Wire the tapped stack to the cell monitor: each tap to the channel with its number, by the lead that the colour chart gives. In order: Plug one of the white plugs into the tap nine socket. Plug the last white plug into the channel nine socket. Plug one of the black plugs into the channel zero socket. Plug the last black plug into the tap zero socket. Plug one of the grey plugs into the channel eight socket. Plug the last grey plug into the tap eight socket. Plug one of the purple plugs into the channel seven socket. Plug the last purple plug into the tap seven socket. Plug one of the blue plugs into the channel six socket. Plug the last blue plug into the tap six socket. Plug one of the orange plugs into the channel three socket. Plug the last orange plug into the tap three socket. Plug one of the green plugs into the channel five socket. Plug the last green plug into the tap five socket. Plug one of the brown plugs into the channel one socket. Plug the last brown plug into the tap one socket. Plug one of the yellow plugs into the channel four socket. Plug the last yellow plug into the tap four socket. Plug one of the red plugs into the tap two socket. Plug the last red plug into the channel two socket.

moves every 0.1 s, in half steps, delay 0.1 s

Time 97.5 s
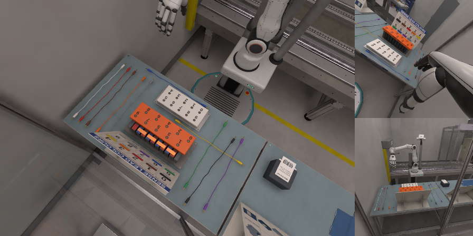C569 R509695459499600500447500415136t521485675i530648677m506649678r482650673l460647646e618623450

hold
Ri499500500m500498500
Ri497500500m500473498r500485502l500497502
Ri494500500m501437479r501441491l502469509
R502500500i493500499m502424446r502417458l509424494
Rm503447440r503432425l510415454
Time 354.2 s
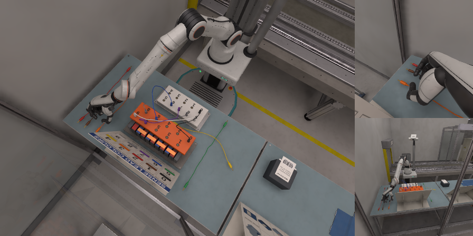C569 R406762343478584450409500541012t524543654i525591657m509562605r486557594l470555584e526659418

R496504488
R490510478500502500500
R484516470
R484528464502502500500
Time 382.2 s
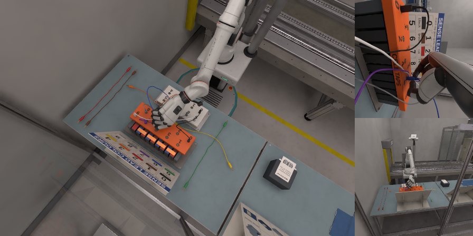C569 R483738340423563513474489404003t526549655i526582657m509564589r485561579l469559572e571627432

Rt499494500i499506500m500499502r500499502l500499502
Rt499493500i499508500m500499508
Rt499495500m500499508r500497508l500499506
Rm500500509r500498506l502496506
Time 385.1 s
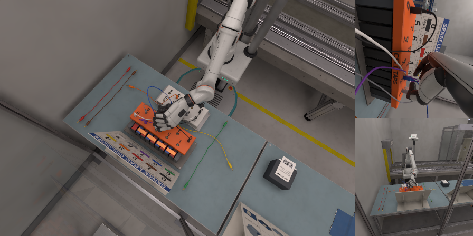C569 R484734339415549519476495403010t525544654i525589656m509562605r486557594l470555585e573628429

Rt500502500i500495500
Rt499502500i500495500
Rt500503500i501495500
Rt500504500i501495500
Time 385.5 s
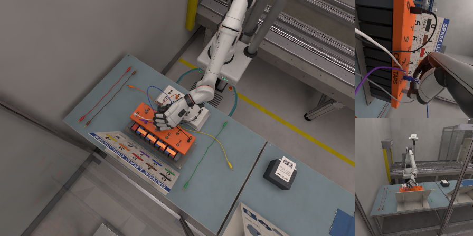C569 R484734339415549519476495403003t524548655i526582657m509562605r486557594l470555585e573628429

Rt500504500i500495500
Rt500504500i500495500
Rt500504500i500495500
Rt500504500
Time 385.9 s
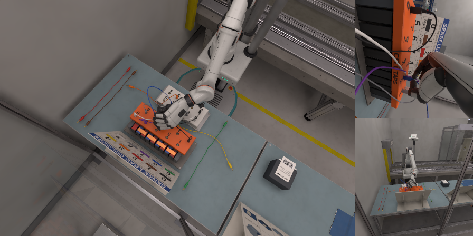C569 R484734339415549519476495403000t524552655i526577657m509562605r486557594l470555585e573628429

Rt500502499i501496498
Rt500504498i501494497m500500498r500501498l500500498
Rm500500497r500501497l500501497
Rm500500496r500501496
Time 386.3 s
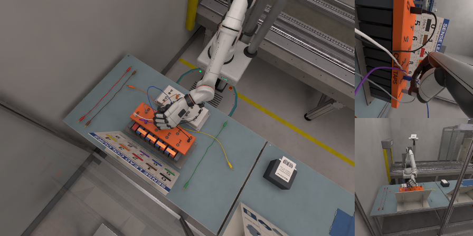C569 R484734339415549519476495403000t524554655i526575657m509562603r486558592l470556583e573628429

Rl501501498
hold
Rr500500499
R500500502
R500502502
R500506502
R500508504
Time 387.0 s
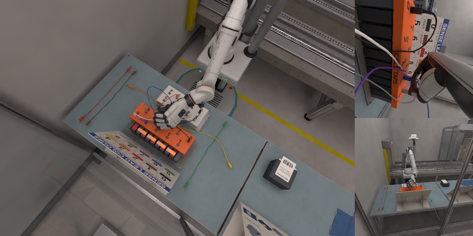C569 R484734339415549519476495403000t524554655i526574657m509562601r486558589l470557581e573628429

R500510504
R500512504
R500514504
R500518504
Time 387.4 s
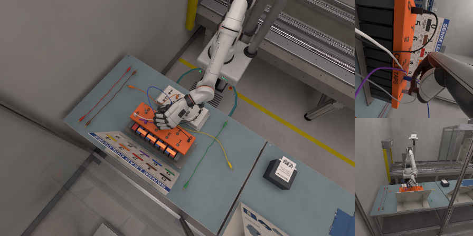C569 R484735339415549519476495403000t523554655i526574657m509562601r486558589l470557581e572628429

R500520504
hold
hold
hold
R502508504t501503498i500498498
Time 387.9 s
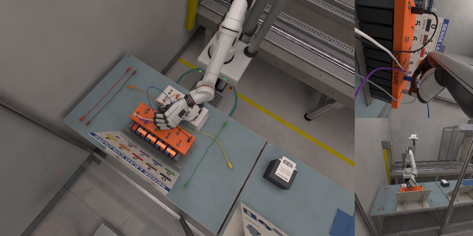C569 R484735339415549518476494403000t523553655i526574657m509562601r486558589l470557581e572629428

R502498504t501498499i499505499m499500501r500500502l500499501
R500496504t501491502i499513500m499500503r500500503l500500503
R500496502t501489503i498515500l500500503
Rt500492500m500500503r500500503l500500502
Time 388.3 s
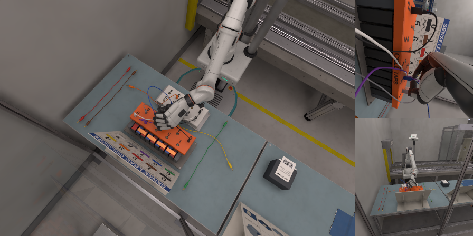C569 R484735339415549519476495403003t524548655i526583656m509562603r486558592l470556583e573628429

Rr500499502l500499501
hold
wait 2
R508494502
R518490500
